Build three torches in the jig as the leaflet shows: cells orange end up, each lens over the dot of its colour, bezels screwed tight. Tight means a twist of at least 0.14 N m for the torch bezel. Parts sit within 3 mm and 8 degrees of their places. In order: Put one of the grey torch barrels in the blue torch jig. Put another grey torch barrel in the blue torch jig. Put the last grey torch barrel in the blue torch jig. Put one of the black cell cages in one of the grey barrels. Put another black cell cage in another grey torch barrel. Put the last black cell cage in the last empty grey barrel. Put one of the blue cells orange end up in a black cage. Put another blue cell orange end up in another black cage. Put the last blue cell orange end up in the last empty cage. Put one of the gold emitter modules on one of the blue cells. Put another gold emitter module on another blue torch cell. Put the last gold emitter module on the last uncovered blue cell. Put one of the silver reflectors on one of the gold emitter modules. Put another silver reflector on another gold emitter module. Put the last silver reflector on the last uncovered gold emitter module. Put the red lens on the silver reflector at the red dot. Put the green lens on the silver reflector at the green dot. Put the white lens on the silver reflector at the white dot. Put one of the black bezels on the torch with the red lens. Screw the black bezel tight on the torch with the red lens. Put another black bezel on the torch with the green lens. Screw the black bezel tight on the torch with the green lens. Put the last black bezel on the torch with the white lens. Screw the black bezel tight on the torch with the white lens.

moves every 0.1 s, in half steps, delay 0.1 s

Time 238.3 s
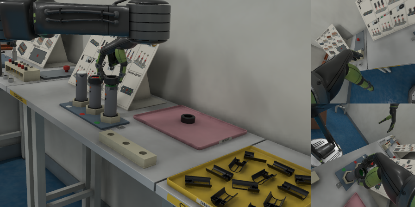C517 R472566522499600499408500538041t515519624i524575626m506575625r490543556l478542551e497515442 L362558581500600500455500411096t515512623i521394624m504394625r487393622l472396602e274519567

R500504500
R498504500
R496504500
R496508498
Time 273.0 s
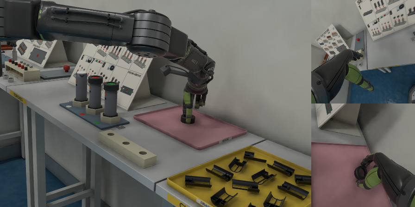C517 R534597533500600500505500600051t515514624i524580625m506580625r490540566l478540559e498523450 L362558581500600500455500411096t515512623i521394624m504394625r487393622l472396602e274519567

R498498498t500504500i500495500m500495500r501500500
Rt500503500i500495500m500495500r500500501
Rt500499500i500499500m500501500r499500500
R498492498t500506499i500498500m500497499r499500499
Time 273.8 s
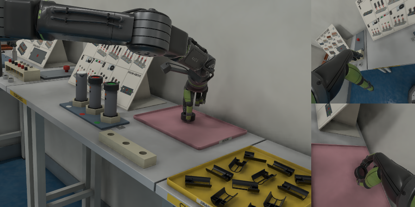C517 R534593533500600500504500600041t515519624i524575625m506575625r490540564l479540557e498521448 L362558581500600500455500411096t515512623i521394624m504394625r487393622l472396602e274519567

R462432506500486500500r500500497l501500498e499472488 Le500500502
R447436513500476500500r500500497l500500498
R429444518500468500500r500500497l500500498
R415454518500466500500
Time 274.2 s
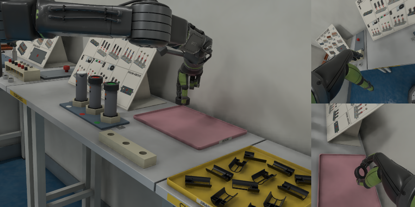C517 R525579535500600500490500599041t515519624i524575625m507575625r490540560l479540555e498516446 L362558581500600500455500411096t515512623i521394624m504394625r487393622l472396602e274519567

R407462519500464500500r500501497l500501498
R405466521500462500500
R403470521498462502500e501488526
R403472523498462502500r500501499l500501499e499482526
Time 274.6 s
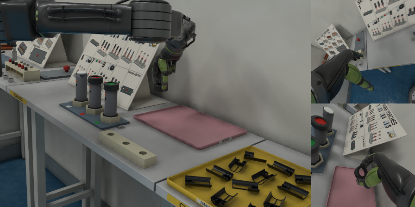C517 R505572540501600500463500593041t515519624i524575625m507575625r490540557l479541552e498514448 L362558581500600500455500411096t515512623i521394624m504394625r487393622l472396602e274519567

R403472523500462502500
R403472521500462500500
R403470519500462500500r499501499l500501499
R403472519500462502500
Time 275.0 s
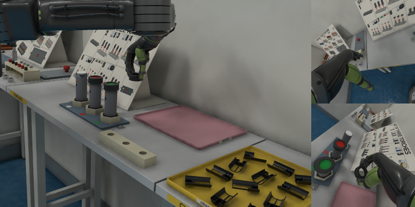C517 R484566546501600500437501578041t515519624i524575625m507575625r490541557l478542552e498511456 L362558581500600500455500411096t515512623i521394624m504394625r487393622l472396602e274519567

R403472521500462502500e493482554
R403472521500462500500r500502499
R403472521500464500500
R405480521500466502500
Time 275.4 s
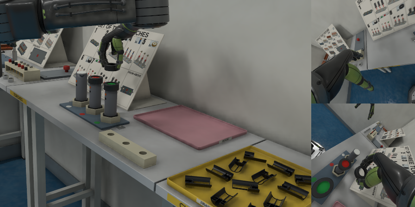C517 R460560551501600500416501554041t515519624i524575625m507575625r490543556l478542551e496508468 L362558581500600500455500411096t515512623i521394624m504394625r487393622l472396602e274520567

R409490521500470502500e481490565
R425506516500480500500
R442520511502490500500
R466526504502496502500
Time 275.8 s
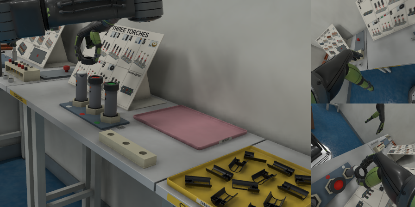C517 R443561556501600500408501539041t515519624i524575625m507575625r490543555l478542551e492507480 L362558581500600500455500411096t515512623i521394624m504394625r487393622l472396602e274519567

R486522499
R498514498
R500504498500500500500
hold
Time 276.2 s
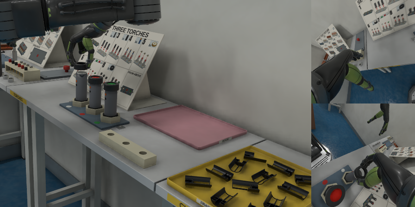C517 R441564556500600500408500539041t515519624i524575625m507575625r490543555l478542551e492509481 L362558581500600500455500411096t515512623i521394624m504394625r487393622l472396602e274519567

hold
R502506498498500500500
R504514496
R504512496
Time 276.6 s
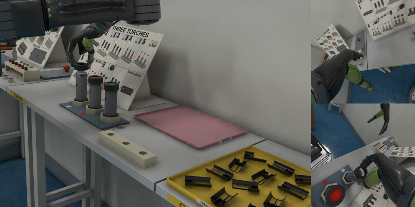C517 R442566556500600499408500539041t515519624i524575625m507575625r490543555l478542551e492510481 L362558581500600500455500411096t515512623i521394624m504394625r487393622l472396602e274519567

R502506498
R500504500
R498504500
R498508498
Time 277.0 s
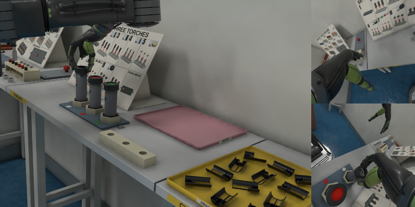C517 R442568556500600499408500539041t515519624i524575625m507575625r490543555l478542551e492511481 L362558581500600500455500411096t515512623i521394624m504394625r487393622l472396602e274519567

R500510498
R500506498
hold
hold
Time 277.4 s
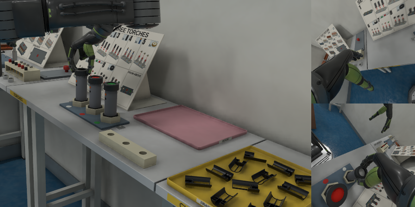C517 R442569556500600499408500539041t515519624i524575625m507575625r490543555l478542551e492512481 L362558581500600500455500411096t515512623i521394624m504394625r487393622l472396602e274519567

hold
R500500498
R500502498500506500500
R500502498500534500500
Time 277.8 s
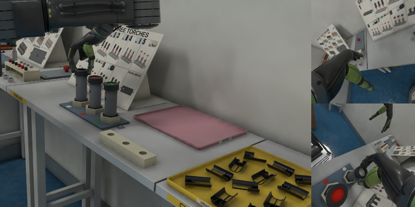C517 R442570556500600499408500540041t515519624i524575625m507575625r490543555l478542551e492512481 L362558581500600500455500411096t515512623i521394624m504394625r487393622l472396602e274519567

R502502496502564498500
R502504496502580498500
R502504496502584498500
R502502496502582498500
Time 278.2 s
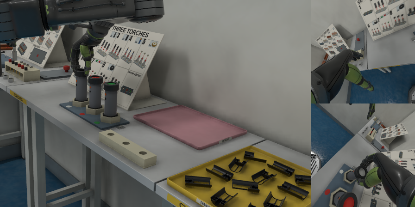C517 R442570556501600500450500587041t515519624i524575625m507575625r490543555l478542551e494504474 L362558581500600500455501411096t515512623i521394624m504394625r487393622l472396602e274519567

R500502496498582500500
R498502498498560502500
R500502498
R502502496500506500500
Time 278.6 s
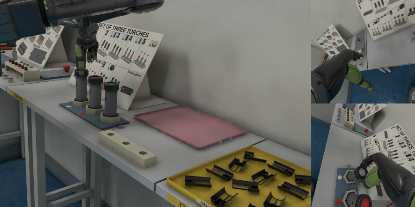C517 R442570556500600500482500598041t515519624i524575625m507575625r490543555l478542551e493501475 L362558581500600500455500411096t515512623i521394624m504394625r487393622l472396602e274519567

hold
hold
R500502496498534498500
R500502496498568498500
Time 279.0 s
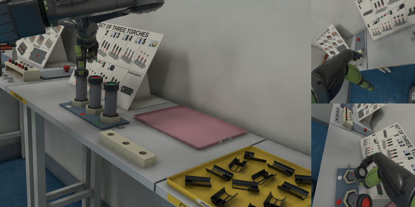C517 R442570556500600500500500600041t515519624i524575625m507575625r490543555l478542551e493501476 L362558581500600500455500411096t515512623i521394624m504394625r487393622l472396602e274519567

R500504498500590498500t503517496i499491498
R502504498498602498500
R500504498498606500500e453496591
R500504498498606498500
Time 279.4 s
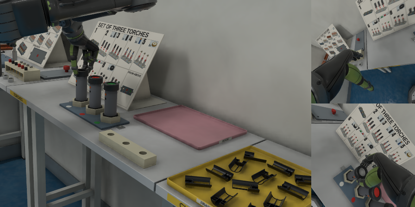C517 R442570556499600501568500573041t516519624i524575625m507575625r490543555l478542551e486501491 L362558581500600500455500411096t515512623i521394624m504394625r487393622l472396602e274519567

R500502496498606498500e438500587
R500504496498608498500e436502579
R500504496496608498500e433486568
R502504494496606500500m499493499e427462556
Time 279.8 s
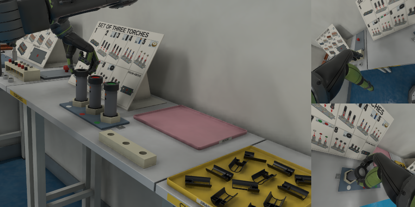C517 R442570556500600501599500511041t516519624i524575625m507575625r490543555l478542551e473499508 L362558581500600500455500411096t515512623i521394624m504394625r487393622l472396602e274519567

R502502496498606500500e434472545
R500502496498602500500
R500502496498580500500e473516525
R500504494496556500500e457470518
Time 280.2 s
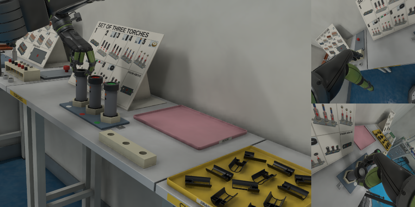C517 R442570556500600500579500439041t516519624i524574625m506574625r490543555l478542551e463497515 L362558581500600500455500411096t515512623i521394624m504394625r487393622l472396602e275519567

R500504494498546500500e431428514
R500502496500536500500t500510499i500495500m500496500e434438509
R502500496500520500500t500501500i500499500m500499500
R502500496498490502500t500498500i500502500m500502500
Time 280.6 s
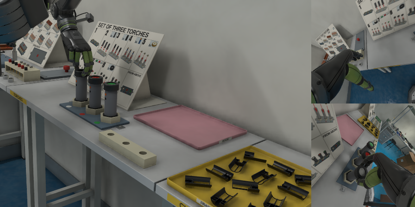C517 R442570556501600500566500424043t516517624i524575625m506575625r490543555l478542551e452486517 L361558581500600500455500411096t515512623i521394624m504394625r487393622l472396602e274519567

R502502496498454502500t500496500i500504500m500504500e516502493
R500500496500426502500t500495500i500507500m500507500r500499502l500499501e533508486
R500498496500408502500t499495500r500498504l500499503e549514477
R500498496500398500500r500496505l501498505e558516469
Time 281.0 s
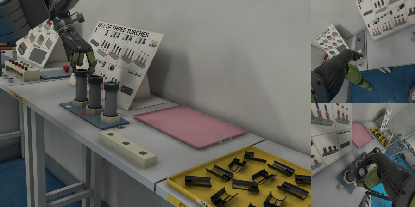C517 R442570556500600500594500465053t516513624i524581625m506581625r490542557l478542552e459487513 L362558581500600500455500411096t515512623i521394624m504394625r487393622l472396602e275519567

R500498498502396500500t499499500r500498506l501497504e556510463
R500498500502396500500l501498504
R500496498502396500500l500499504
R500498496500396500500r500500502e557492435
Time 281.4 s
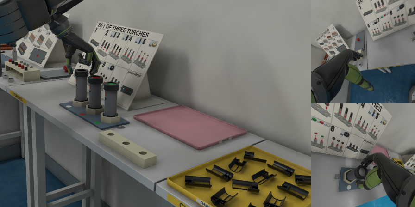C517 R442570556500600500586500552055t515512624i524582625m506582625r490540563l478539558e472487503 L362558581500600500455500411096t515512623i521394624m504394625r487393622l472396602e274519567

R502498498500396500500r500500502
R502498498500396502500r500500502e562506417
R502498496502396502500r500500502
R502496496502406502500e542508428
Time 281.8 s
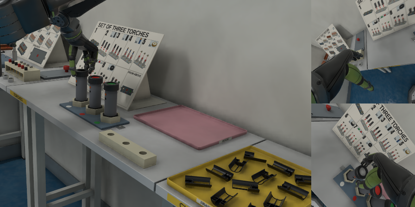C517 R441570556500600499532501595055t515512624i524582625m506582625r490540565l478539559e484488486 L362558581500600500455500411096t515512623i521394624m504394625r487393622l472396602e274519567

R504496498502420502500
R504498502500432502500
R502500500500438502500
R502496502502444500500
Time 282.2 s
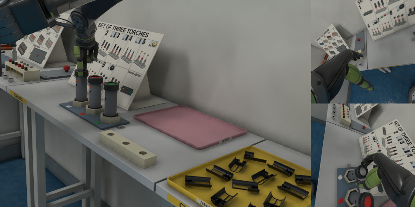C517 R442571556500600499472501596055t515512624i524582625m506582625r490540566l478539559e487487478 L362558581500600500455500411096t515512623i521394624m504394625r487393622l472396602e274519567

R502496502502450500500e514526491
R502496500502452500500e527562489
R502500498500448500500e530582492
R502500498500438500500e524590501
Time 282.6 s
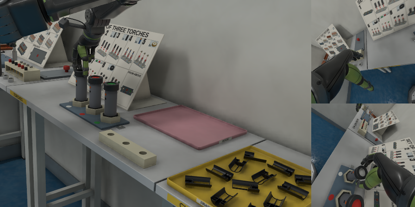C517 R442570556500600499442501581055t515512624i524582625m506582625r490540566l478539559e492498476 L362558581500600500455500411096t515512623i521394624m504394625r487393622l472396602e274519567

R500498498502430500500e515590511
R500498498502422500500
R500500498500410500500
R498498500500402500500t500509500i500492500m501492500
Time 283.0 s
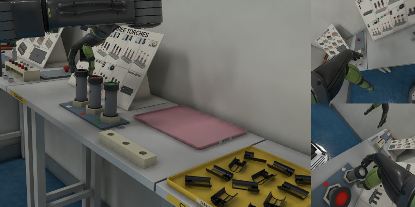C517 R442570556500600500406501534055t515512624i524582625m506582625r490540566l478539559e492513482 L362558581500600500455500411096t515512623i521394624m504394625r487393622l472396602e274519567

R498498500500408500500t500504500i499498500m500498500
R498498498500426500500t500501500i500499500m500499500
R498500498500460500500t500504500i500495500m500495500
R500502498500498498500t500504500i500495500m500495500
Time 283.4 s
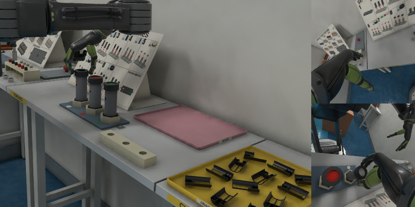C517 R442570556500600500402499483044t515517624i524576625m506576625r490540566l478539559e487517494 L362558581500600500455500411096t515512623i521394624m504394625r487393622l472396602e274519567

R502500496500538498500i500495500m500495500e517492471
R502498496500570500500i500499500m500499500
R502500496500592500500t502510499i499496500m500496499r500501498l501500499e532478430
R502500498500598500500t503516497i499493499m500493498r500500497l501501497
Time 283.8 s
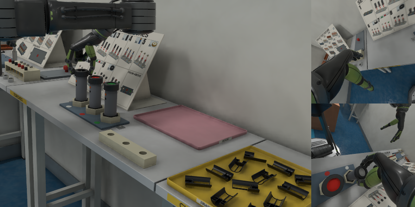C517 R442571556500600499404500528042t514518624i524575625m506575626r490540566l478539559e492514484 L362558581500600500455500411096t515512623i521394624m504394625r487393622l472396602e274519567

R500498496502588500500t503518497i499492499m500492498e517460445
R500498496502578500500t503518496i499490498m500490497r500500497
R500498498500572500500t502517497r500500497l500500498e499448478
R498498498500568500500l500500498e495460490
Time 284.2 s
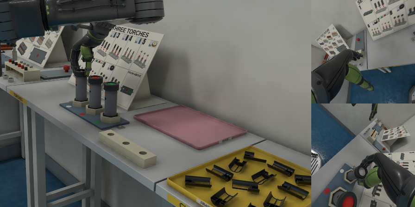C517 R442571556500600499438501579040t515519624i524575625m506574625r490540562l479540556e494505475 L362558581500600500455500411096t515512623i521394624m504394625r487393622l472396602e274519567

R498498496500564500500r500500497l500501498e498488496
R498500496500564500500e504520500
R498500496500572500500r500501497l500501498e503538512
R500498496500580500500
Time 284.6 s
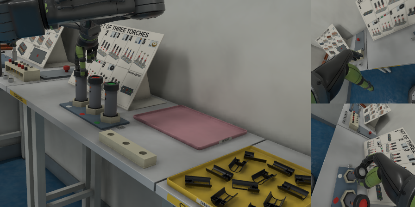C517 R442571556500600500485500599040t514519624i524574625m506574625r490540559l478541554e494507475 L362558581500600500455500411096t515512623i521394624m504394625r487393622l472396602e274519567

R500500498500588500500
R498500498498598498500r500501498l500501498
R498500498498604498500e459496590
R498500498498606498500
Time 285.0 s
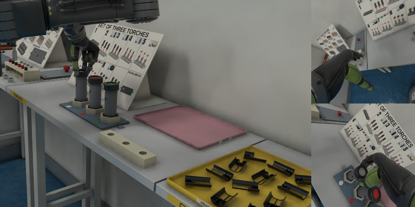C517 R442571556499600500554500584040t514519624i524574625m506574625r490542557l478542551e489508489 L362558581500600500455500411096t515512623i521394624m504394625r487393622l472396602e274519567

R500500498498606498500r499501499e443502591
R498500498498604498500e434480584
R498500496498604498500e426452574
R500500496496606498500e419434562
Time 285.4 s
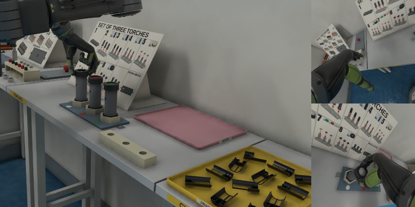C517 R442571556500600501598500521040t514519624i524574625m506574625r490542556l478542551e475503506 L362558581500600500455500411096t515512623i521394624m504394625r487393622l472396602e274519567

R502500496496606500500t503518497r500501500e418434550
R502500496498608500500e438468539
R502500498500594500500
R500500496498568500500e473502519
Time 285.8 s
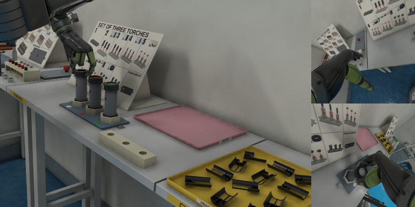C517 R442571556500600501581500442040t514519624i524574625m506573625r490543556l478542551e463496515 L362558581500600500455500411096t515512623i521394624m504394625r487393622l472396602e274519567

R500500494498550500500e445450515
R502500496498542500500t502514498i499493499m500494499e427428512
R502498498500526500500t500505500i500498500m500498500e450456507
R502496498t500499500i500501500m500501500
